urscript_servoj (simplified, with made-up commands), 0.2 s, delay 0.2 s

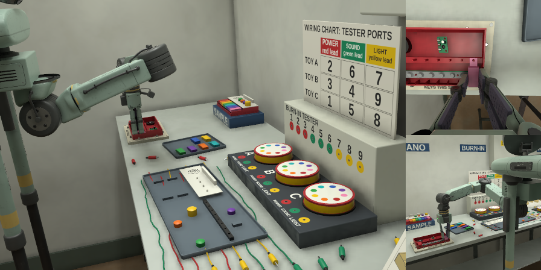R joints 8 108 -92 115 -75 81 105, 505 343 51, 0 0 -100, 1 -100 0, 21. Torso joints 617. Base. Camera 420 -1267 522, 20 93 -31, 97 -24 -9
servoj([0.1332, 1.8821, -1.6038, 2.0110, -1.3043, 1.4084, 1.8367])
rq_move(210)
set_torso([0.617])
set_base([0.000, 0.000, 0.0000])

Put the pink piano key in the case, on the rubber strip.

servoj([0.1332, 1.8813, -1.6052, 2.0118, -1.3057, 1.4070, 1.8371])
rq_move(178)
